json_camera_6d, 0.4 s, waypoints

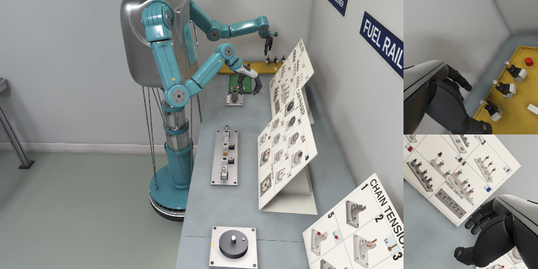R 215 -200 1419, 6 81 59, 99 1 -11, 37, tips 15 21 124, 21 73 125, 4 73 125. L 416 -526 1945, 6 81 58, -44 54 -71, 44, tips 15 -6 124, 15 -87 125, 6 -43 74. Base. Camera 1704, -6 -81 -58
{"right": {"position": [0.215, -0.200, 1.419], "rotation": [0.093, -0.591, 0.801, 0.994, 0.009, -0.109], "gripper": 0.037, "thumb": [0.015, 0.021, 0.124], "index": [0.021, 0.073, 0.125], "middle": [0.004, 0.073, 0.125]}, "left": {"position": [0.416, -0.526, 1.945], "rotation": [0.895, 0.218, -0.390, -0.443, 0.542, -0.714], "gripper": 0.044, "thumb": [0.015, -0.006, 0.124], "index": [0.015, -0.087, 0.125], "middle": [0.006, -0.043, 0.074]}, "base": [0.000, 0.000, 0.000]}

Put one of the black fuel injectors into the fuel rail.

{"right": {"position": [0.216, -0.200, 1.420], "rotation": [0.093, -0.591, 0.801, 0.994, 0.009, -0.109], "gripper": 0.037, "thumb": [0.016, 0.021, 0.124], "index": [0.021, 0.073, 0.125], "middle": [0.004, 0.073, 0.125]}, "left": {"position": [0.421, -0.486, 1.975], "rotation": [0.895, 0.218, -0.390, -0.443, 0.542, -0.714], "gripper": 0.034, "thumb": [0.015, -0.013, 0.124], "index": [0.015, -0.077, 0.125], "middle": [0.007, -0.044, 0.074]}, "base": [0.000, 0.000, 0.000]}
